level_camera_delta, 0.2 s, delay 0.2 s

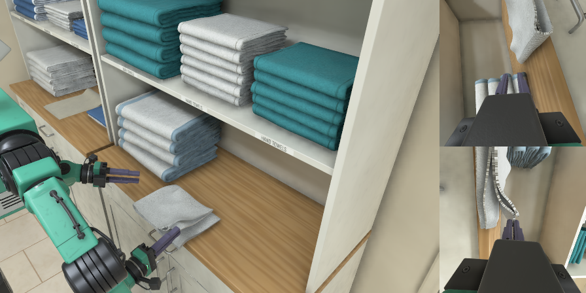R -127 757 699, 63 -8 78, -5 -100 -6, 3. L -288 737 932, 97 21 15, -21 98 -3, 20. Camera 810, 0 55 84, 100 0 0

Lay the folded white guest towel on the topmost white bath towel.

R495510494501507499499 L500500500
